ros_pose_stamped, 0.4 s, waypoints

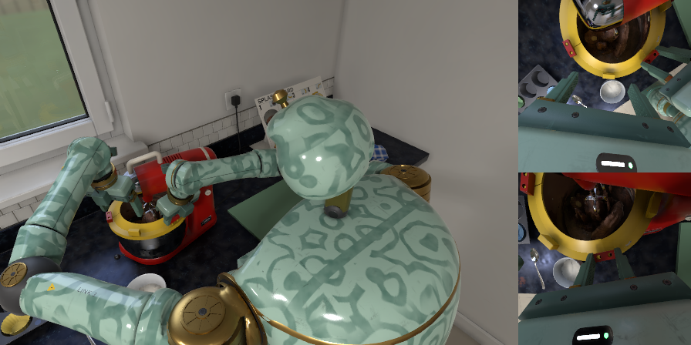R 500 91 206, 40 9 -91, 20 -98 -1, 35. L 540 209 278, 13 -16 -98, -77 -64 0, 90. Base. Camera -191 335 899, 62 -50 -61, -63 -78 0
right_pose: {position: {x: 0.4996, y: 0.0905, z: 0.2057}, orientation: {x: -0.973, y: -0.096, z: -0.210, w: 0.026}}
right_gripper: {position: 0.0349}
left_pose: {position: {x: 0.5399, y: 0.2087, z: 0.2784}, orientation: {x: 0.899, y: -0.424, z: 0.095, w: 0.044}}
left_gripper: {position: 0.0903}
base: {forward: 0.0000, left: 0.0000, turn_left: 0.000}

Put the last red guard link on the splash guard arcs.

right_pose: {position: {x: 0.4996, y: 0.0905, z: 0.2057}, orientation: {x: -0.974, y: -0.101, z: -0.203, w: 0.021}}
right_gripper: {position: 0.0003}
left_pose: {position: {x: 0.5414, y: 0.2081, z: 0.2773}, orientation: {x: 0.900, y: -0.424, z: 0.095, w: 0.044}}
base: {forward: 0.0001, left: -0.0002, turn_left: 0.000}
